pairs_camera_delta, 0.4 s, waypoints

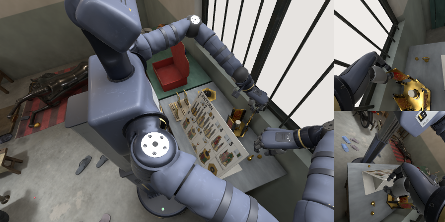R 358 153 591, 9 55 83, -93 -24 26, 7, tips 15 31 125, 16 62 125, 6 43 74, -10 40 66, -21 39 60. L 450 1 807, 21 63 74, -82 -30 49, 0, tips 15 -39 124, 16 -52 126, 7 -45 63, -10 -43 56, -22 -42 51. Base. Camera 1733, -14 -59 -79

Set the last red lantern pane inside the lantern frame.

R: position x=+0 y=+0 z=+0 grip=+1 thumb thumb_x=+0 thumb_y=+0 thumb_z=+0 index index_x=+0 index_y=+0 index_z=+0 middle middle_x=+0 middle_y=+0 middle_z=+0 ring ring_x=+0 ring_y=+0 ring_z=+0 little little_x=+0 little_y=+0 little_z=+0 | L: position x=+8 y=+35 z=+46 rotation rx=+0.1 ry=+0.4 rz=-0.3 grip=+1 thumb thumb_x=+2 thumb_y=-10 thumb_z=-3 index index_x=+2 index_y=+10 index_z=-4 ring ring_x=+0 ring_y=+0 ring_z=+0 little little_x=+0 little_y=+0 little_z=+0 | base forward=+0 left=+0 turn_left=+0.0
